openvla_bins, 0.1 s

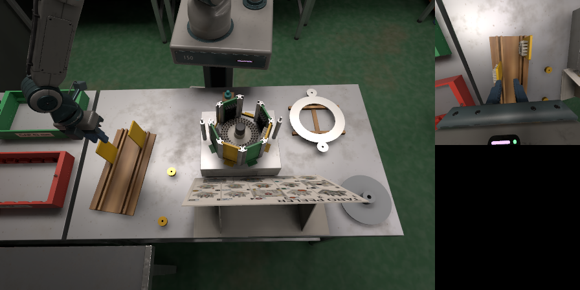R -360 -19 786, 18 44 88, 98 1 -20, 26. Base. Camera 848, -3 -43 -90

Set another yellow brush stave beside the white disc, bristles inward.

123 128 130 128 130 131 60 128 128 128
